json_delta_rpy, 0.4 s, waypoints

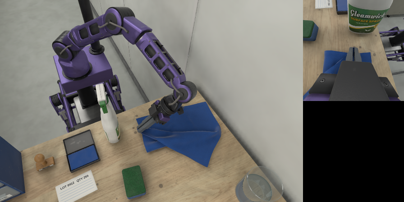R 527 147 30, -14 -65 -75, -98 21 0, 4. Camera 915 10 751, -54 26 -80, 43 90 0

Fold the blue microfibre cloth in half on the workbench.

{"arm": {"position": {"x": -0.1, "y": 0.0, "z": 5.1}, "rotation": {"roll": 0.0, "pitch": 0.0, "yaw": -0.2}, "grip": 0.50}}
